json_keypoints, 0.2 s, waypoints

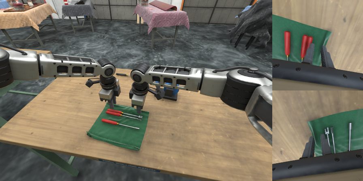R 474 3 880, 0 0 -100, -98 21 0, 18. L 498 139 883, -1 0 -100, 98 -20 -1, 20. Base. Camera 123 4 1327, 73 3 -68, 5 -100 0
{"right": {"points": [474.5, 2.7, 999.5, 492.7, -1.0, 879.5, 455.8, 6.8, 879.6]}, "left": {"points": [499.3, 138.9, 1002.5, 518.0, 134.5, 882.4, 478.9, 142.7, 882.7]}, "base": [0.0, 0.0, 0.000]}

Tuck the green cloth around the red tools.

{"right": {"points": [474.8, 3.7, 994.1, 494.3, -0.8, 874.3, 457.4, 7.0, 874.0]}, "left": {"points": [507.9, 144.4, 989.8, 527.9, 140.2, 869.9, 488.8, 148.3, 869.8]}, "base": [-0.4, 0.0, 0.000]}
